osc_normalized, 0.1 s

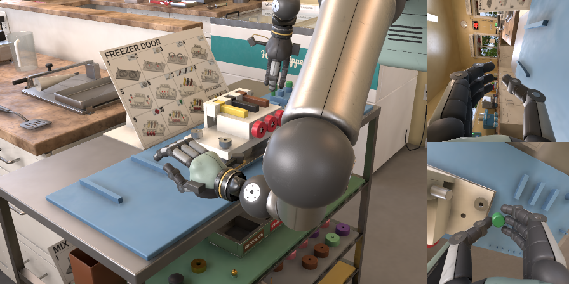R 531 -192 136, 16 1 -99, 43 -90 6, 19, tips 0 -18 144, 23 14 145, 0 19 147, -23 13 145. L 418 351 132, 100 0 0, 0 0 -100, 14, tips 0 17 145, 23 -15 147, 0 -15 147, -23 -15 147. Base. Camera -231 930 566, 61 -67 -42, -75 -66 -4

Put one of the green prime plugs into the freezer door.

[-0.063, 0.115, 0.007, 0.001, -0.027, 0.229, 0.93, 0.000, 0.000, 0.000, 0.000, 0.000, 0.000, 0.000, 0.000, 0.000, 0.000, 0.000, 0.000, 0.000, 0.000, 0.000, 0.000, 0.000, 0.000, 0.77, 0.000, 0.000, 0.000, 0.000, 0.000, 0.000, 0.000, 0.000, 0.000, 0.000, 0.000, 0.000, 0.000, 0.000, 0.000]
